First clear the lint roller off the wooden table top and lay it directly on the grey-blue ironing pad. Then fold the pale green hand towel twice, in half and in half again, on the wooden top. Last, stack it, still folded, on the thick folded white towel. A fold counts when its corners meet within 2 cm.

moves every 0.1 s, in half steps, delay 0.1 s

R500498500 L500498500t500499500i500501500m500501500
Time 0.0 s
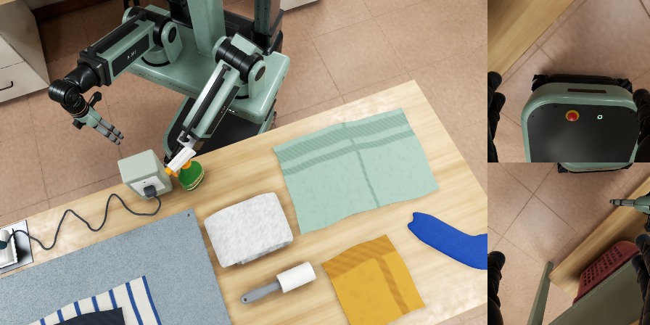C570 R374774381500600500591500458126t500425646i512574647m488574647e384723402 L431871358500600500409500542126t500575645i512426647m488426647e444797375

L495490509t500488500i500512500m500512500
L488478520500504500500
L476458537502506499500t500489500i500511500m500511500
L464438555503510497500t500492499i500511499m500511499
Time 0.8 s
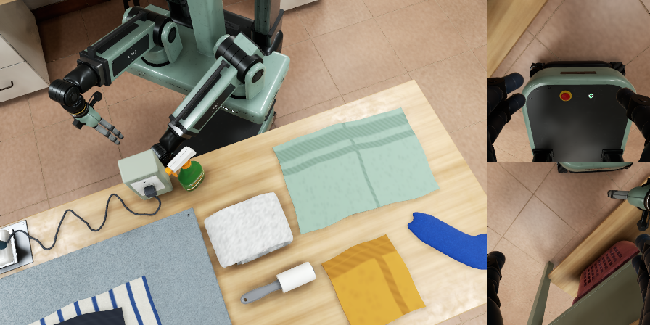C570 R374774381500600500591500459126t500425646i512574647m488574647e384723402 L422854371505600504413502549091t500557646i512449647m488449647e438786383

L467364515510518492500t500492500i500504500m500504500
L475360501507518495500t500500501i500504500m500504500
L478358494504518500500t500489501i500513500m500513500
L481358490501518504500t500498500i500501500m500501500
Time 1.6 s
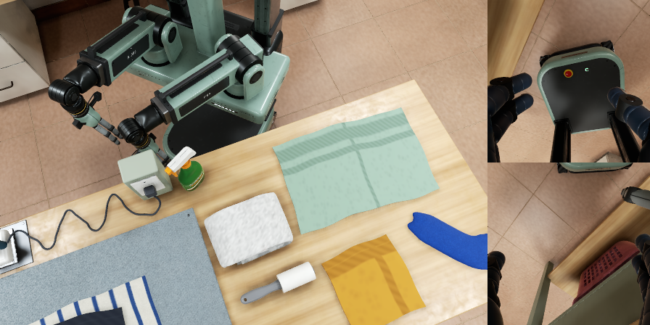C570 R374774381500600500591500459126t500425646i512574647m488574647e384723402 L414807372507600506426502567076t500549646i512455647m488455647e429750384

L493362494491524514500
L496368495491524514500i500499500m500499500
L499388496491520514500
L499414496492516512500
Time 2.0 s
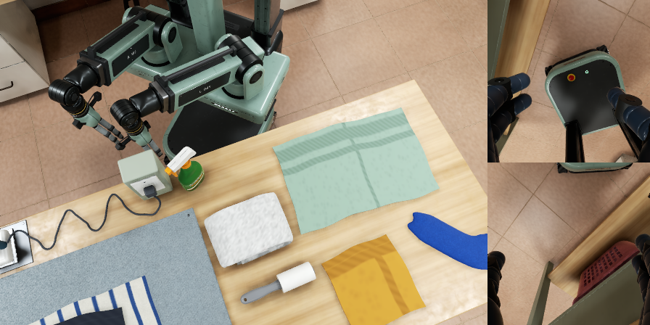C570 R374774381500600500591500459126t500425646i512574647m488574647e384723402 L412784372499600499436500577077t500548646i512454647m488454647e431732386

L500444496
L499472496497504503500
L499488498
hold
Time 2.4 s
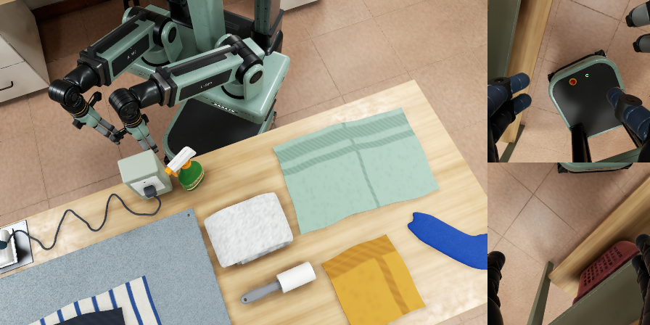C570 R374774381500600500591500459126t500425646i512574647m488574647e384723402 L412775371495600496440500580077t500548646i512453647m488453647e434723388

hold
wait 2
R500494500 L502494499
R500484500e500486500 L502484499e502486499
R500472500e500472500 L500472500e500472500
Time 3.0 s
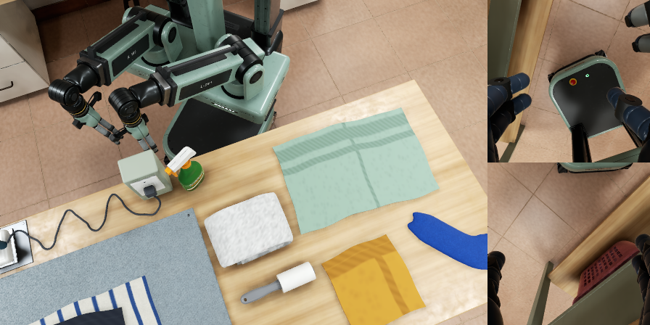C570 R374774381500600500591500459126t500425646i512574647m488574647e384723402 L412774371495600496440500580077t500548646i512453647m488453647e434723388

R500460500e500460500 L500460500e500460500
R500450500e500450500 L500450500e500450500
R500440500e500442500 L500440500e500442500
R502430499e499434498 L500430500e499436498
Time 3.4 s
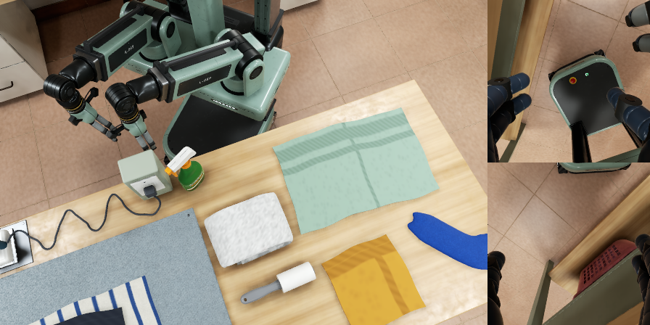C570 R374767381500600500591500459126t500425646i512574647m488574647e384717402 L412767371495600496440500580077t500548646i512453647m488453647e434717388

R502430499e499436498 L500432500e499436498
R501438497e499440498 L500438500e499440498
R499444498e499446498 L499444498e499446498
R499452498e500452500 L499450498e499452498
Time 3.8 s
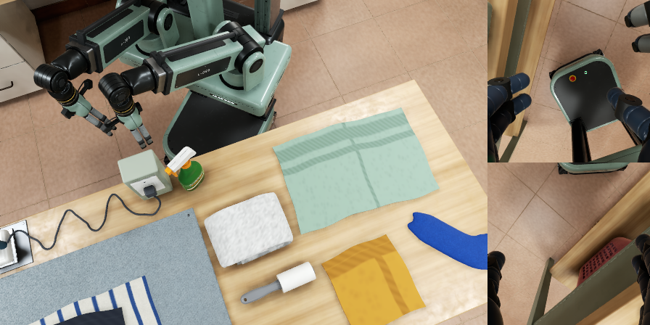C570 R374755381500600500591500459126t500425646i512574647m488574647e384706402 L412756371495600496440500580077t500548646i512453647m488453647e434706388

R500454500e500454500 L500454500e500454500
R500450500e500452500 L500450500e500452500
R500452500e500452500 L500452500e500454500
R500450500e500450500 L500450500e500450500
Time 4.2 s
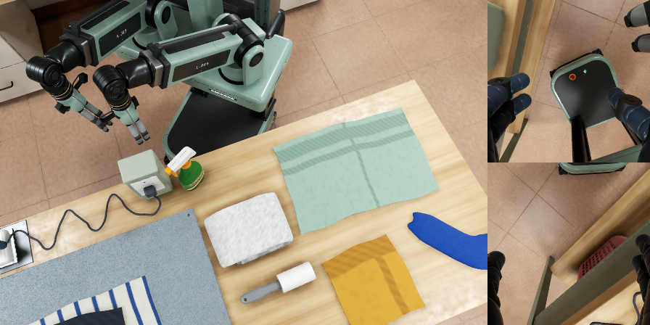C570 R374747381500600500591500459126t500425646i512574647m488574647e384697402 L412748371495600496440500580077t500548646i512453647m488453647e434698388

R500446500e500448500 L502448499e502448499
R500442500e500444500 L502444499e502446499
R500446500e500448500 L500446500e500448500
R500454500e500454500 L500452500e500454500
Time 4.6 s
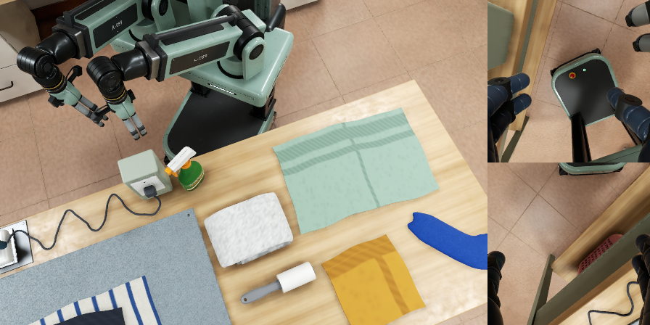C570 R374738381500600500591500459126t500425646i512574647m488574647e384688402 L412739371495600496440500580077t500548646i512453647m488453647e434689388

R500450500e500452500 L500450500e500450500
R500448500e500450500 L499450498e500450500
R502450499e500452500 L499450498e501450497
R502452499e500452500 L500450500e500452500
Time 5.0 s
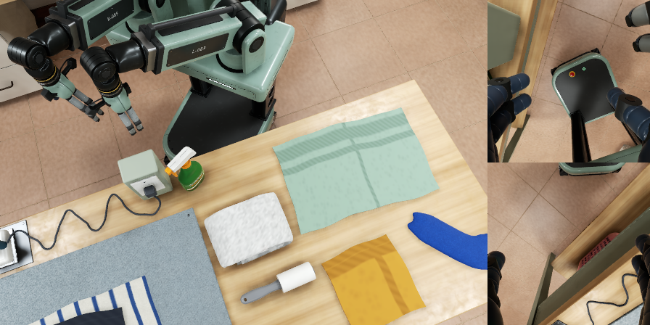C570 R374730381500600500591500459126t500425646i512574647m488574647e384680402 L412730371495600496440500580077t500548646i512453647m488453647e434680388

R501448497e500448500 L500448500e500448500
R499442498e500444500 L500444500e500444500
R500446500e500448500 L500448500e500448500
R500452500e501452502 L502452499e502452499
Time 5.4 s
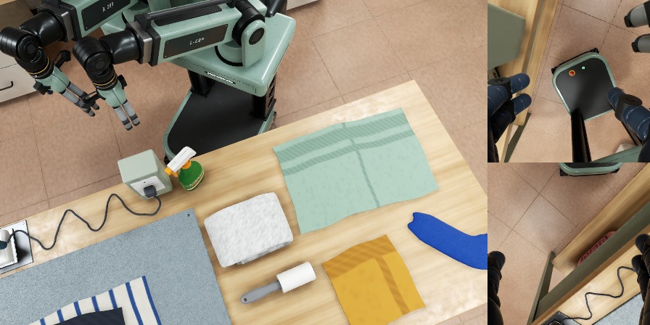C570 R374721381500600500591500459126t500425646i512574647m488574647e384671402 L412722371495600496440500580077t500548646i512453647m488453647e434672388

R500460500e501460502 L502460499e502458499
R500470500e500470500 L500470500e502468499
R500482500 L500482500
hold
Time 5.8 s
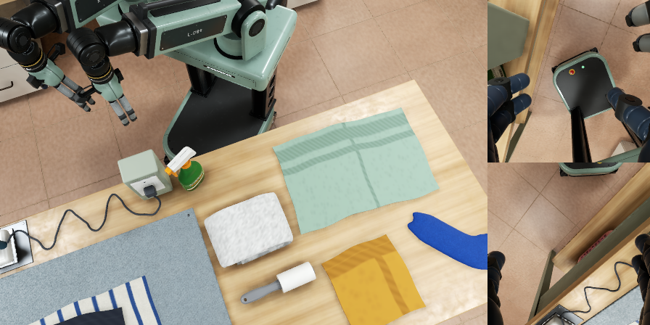C570 R374715381500600500591500459126t500425646i512574647m488574647e384664402 L412715371495600496440500580077t500548646i512453647m488453647e434664388

hold
L513492484500504500500
L526488468500508500500
L549482444500512500500
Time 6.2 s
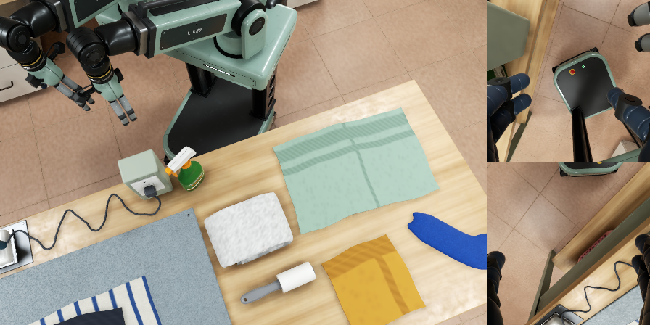C570 R374714381500600500591500459126t500425646i512574647m488574647e384663402 L413715370495600496441500581078t500548646i512453647m488453647e434663387

L565476425500514500500
L581472410499518498500
L588472401501520497500
L593474397501520497500
